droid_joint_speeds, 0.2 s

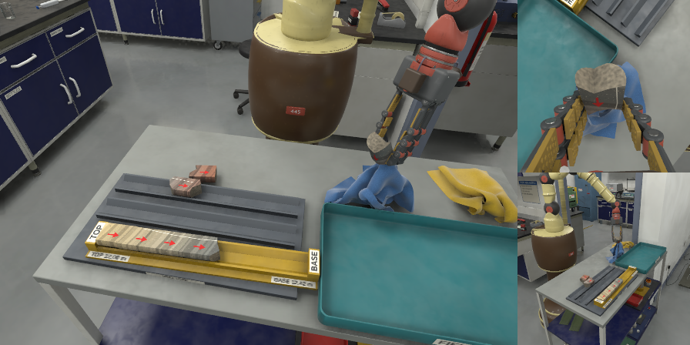R joints -29 -2 61 76 -22 42 97, 545 203 183, 18 -19 -96, -78 -63 -2, 46. Torso joints 270. Base. Camera 1110 5 583, -74 -9 -67, -15 99 3

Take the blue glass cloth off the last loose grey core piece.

[0.00, -0.26, 0.10, 0.30, -0.32, -0.50, -0.85, 0.72, 0.000, 0.000, 0.000, 0.00]
